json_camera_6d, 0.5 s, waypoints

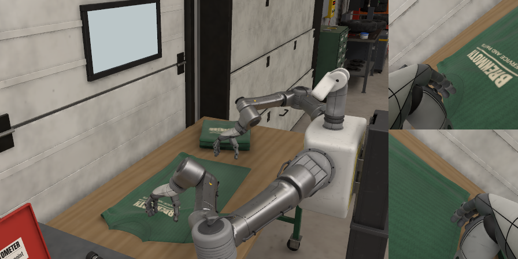R 153 121 1908, 1 93 37, -89 -16 43, 80, tips 11 4 134, 25 100 136, 7 100 136, -11 101 131. L -103 303 1440, 0 93 37, 89 17 -43, 75, tips 11 -7 135, 25 -98 136, 7 -99 136, -11 -100 132. Base. Camera 1697, -1 -93 -37
{"right": {"position": [0.153, 0.121, 1.908], "rotation": [-0.459, 0.333, -0.824, -0.888, -0.162, 0.429], "gripper": 0.080, "thumb": [0.011, 0.004, 0.134], "index": [0.025, 0.100, 0.136], "middle": [0.007, 0.100, 0.136], "ring": [-0.011, 0.101, 0.131]}, "left": {"position": [-0.103, 0.303, 1.440], "rotation": [0.460, -0.328, 0.825, 0.888, 0.168, -0.428], "gripper": 0.075, "thumb": [0.011, -0.007, 0.135], "index": [0.025, -0.098, 0.136], "middle": [0.007, -0.099, 0.136], "ring": [-0.011, -0.100, 0.132]}, "base": [0.000, 0.000, 0.000]}

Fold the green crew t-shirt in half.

{"right": {"position": [0.158, 0.167, 1.931], "rotation": [-0.440, 0.337, -0.832, -0.898, -0.152, 0.413], "gripper": 0.080, "thumb": [0.011, 0.003, 0.134], "index": [0.025, 0.099, 0.136], "middle": [0.007, 0.100, 0.136], "ring": [-0.011, 0.100, 0.132]}, "left": {"position": [-0.091, 0.354, 1.456], "rotation": [0.443, -0.332, 0.833, 0.897, 0.161, -0.413], "gripper": 0.080, "thumb": [0.010, -0.003, 0.134], "index": [0.025, -0.100, 0.135], "middle": [0.007, -0.099, 0.135], "ring": [-0.011, -0.100, 0.132]}, "base": [0.000, 0.000, 0.000]}
